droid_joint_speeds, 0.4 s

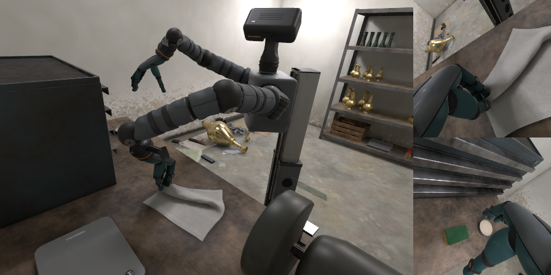R joints 110 6 -77 71 -110 94 -118, 523 41 266, 0 0 -100, 100 0 0, 96, tips 15 -12 123, 21 106 124, 4 106 125, -13 107 122, -28 104 102. L joints -62 129 28 66 150 -85 -132, 402 353 37, 4 8 -100, 54 84 9, 3, tips 15 -37 125, 21 -55 126, 4 -55 126, -12 -49 122, -28 -51 109. Torso joints 716. Camera 256 919 478, 3 -91 -42, -100 -5 4

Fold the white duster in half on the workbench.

[0.00, 0.00, 0.00, 0.00, 0.00, 0.00, 0.00, 0.00, 0.000, 0.000, 0.000, 0.000, 0.000, 0.000, 0.000, 0.000, 0.000, 0.000, 0.000, 0.000, 0.000, 0.000, 0.000, -0.01, 0.00, 0.00, -0.02, 0.00, 0.00, -0.01, 0.78, 0.000, 0.034, 0.002, 0.001, -0.034, 0.003, 0.000, -0.030, 0.001, 0.000, -0.034, 0.001, -0.003, -0.040, 0.003, 0.000]
